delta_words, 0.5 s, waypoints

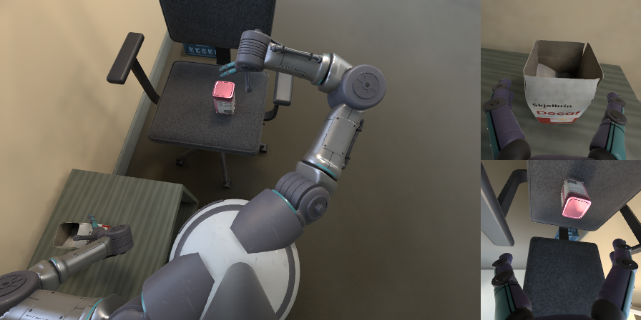R 6 464 453, -11 83 55, -98 0 -20, 83, tips 0 -60 89, 8 60 91, -8 59 90. L -484 691 19, -90 42 6, 7 0 100, 83, tips 0 58 91, 8 -58 92, -8 -58 92. Camera 814, 0 93 36, 100 0 0

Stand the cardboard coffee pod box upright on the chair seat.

Rt500500499i500500499m500500500 L left 11 down 12 tipaway 0t500500500i500501501m500501501
